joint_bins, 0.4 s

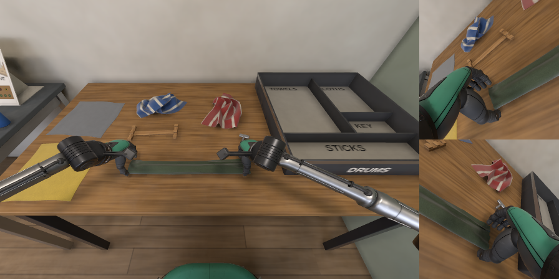R joints 39 45 -59 119 19 -77 64, 454 -120 40, 0 0 -100, 100 0 0, 60, tips 15 9 125, 21 84 126, 4 84 125, -13 85 122, -27 87 109. L joints 17 68 -35 119 33 -57 50, 455 280 39, 0 0 -100, -100 0 0, 60, tips 15 -9 124, 21 -84 125, 4 -84 125, -13 -85 122, -27 -87 109. Torso joints 282. Base. Head 0 43. Camera 119 0 535, 67 0 -74, 0 -100 0

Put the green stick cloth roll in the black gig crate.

125 128 126 125 124 133 129 159 128 128 128 128 128 128 128 128 128 128 128 128 128 128 128 125 126 126 126 123 132 130 158 128 128 128 128 128 128 128 128 128 128 128 128 128 128 128 128 128 128 128 128 128
